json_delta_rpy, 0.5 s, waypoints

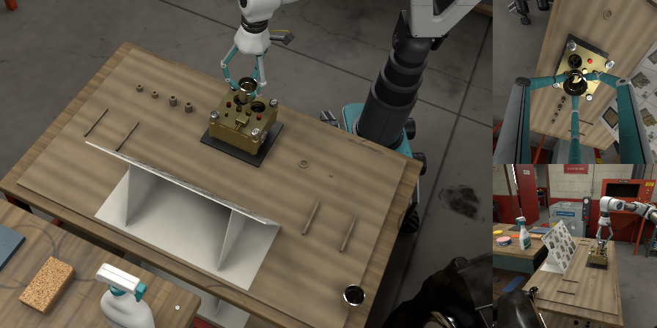R 291 -559 188, 1 -1 -100, 81 -59 1, 38, tips 0 -25 199, 23 13 199, -21 13 199. Base. Camera 1239 -702 1250, -55 10 -83, 7 100 7

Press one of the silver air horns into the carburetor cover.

{"arm": {"position": {"x": -22.9, "y": -7.5, "z": -18.7}, "rotation": {"roll": -0.1, "pitch": 0.3, "yaw": 0.5}, "grip": 0.14, "thumb": {"thumb_x": 0.0, "thumb_y": 14.9, "thumb_z": -4.0}, "index": {"index_x": -22.0, "index_y": -12.0, "index_z": -7.0}, "middle": {"middle_x": 20.7, "middle_y": -11.5, "middle_z": -7.1}}, "base": {"forward": 0.1, "left": -0.6, "turn_left": 0.0}}
